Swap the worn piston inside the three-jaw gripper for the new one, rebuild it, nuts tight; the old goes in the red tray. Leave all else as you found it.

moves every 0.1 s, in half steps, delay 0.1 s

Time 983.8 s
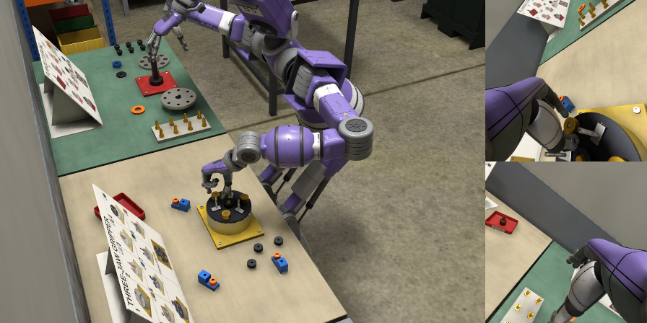C540 R434719659500600500410500457096t515488623i521606624m504606625r487607622e435710730 L474778549489597478587499451020t516477624i515429625m507456572r490460564e573725543

L497500502500412500500m500500501
Re502500499 L496500501500406503500e455480487
L494500499498398501500
L495498497498392501500
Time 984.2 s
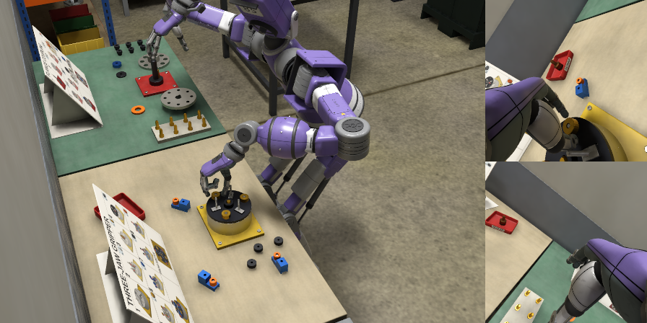C540 R434719659500600500410500457096t515488623i521606624m504606625r487607622e435710730 L474778549504597476599499511019t515476624i515429625m507457574r490460566e568723542

L495500497500388500500e381464491
L496500495499386498500
L496498495498382497500
L499502496498384497500e386482516
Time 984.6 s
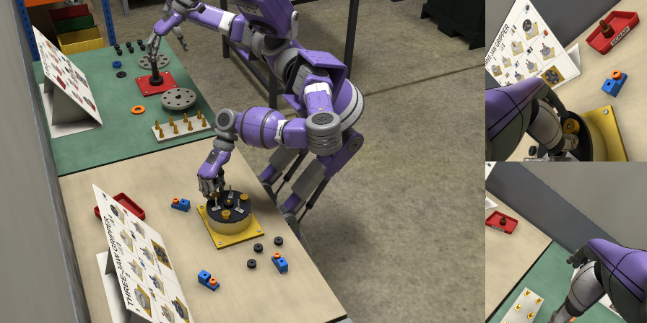C540 R434719659500600500410500457096t515488623i521606624m504606625r487607622e435710730 L474778548518597486563500578019t515477624i515429625m507457574r490460566e547717540

L499502496500384497500e395480524
L502500496500386497500e411468529
L502500496500384497500e425462531
L503504495499382498500e437480527
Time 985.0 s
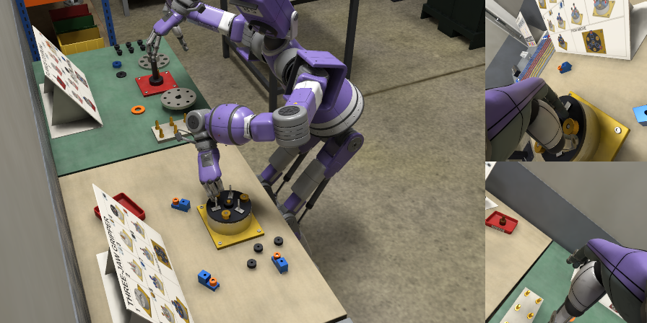C540 R434719659500600500410500457096t515488623i521606624m504606625r487607622e435710730 L474778548523597504487499599019t515477624i515429625m507457574r490460566e526712544

L503508495500396497500e460500516
L503508498500434497500e479504509
Le491500505
L501500502500496500500
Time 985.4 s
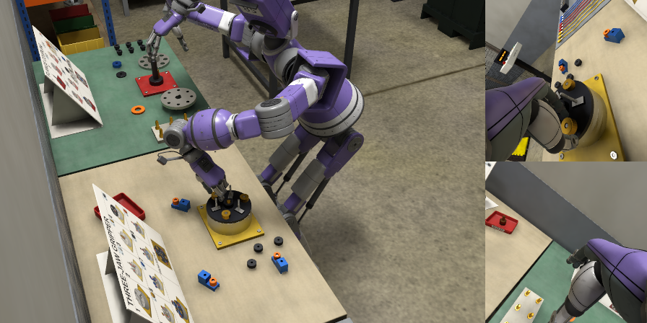C540 R434719659500600500410500457096t515488623i521606624m504606625r487607622e435710730 L474779548517597518426500568019t515477624i515429625m507457574r490460566e517710548

hold
L500500500
L500500500500502500500t500497500i499502500
L498500501500504500500t500496500i499504500
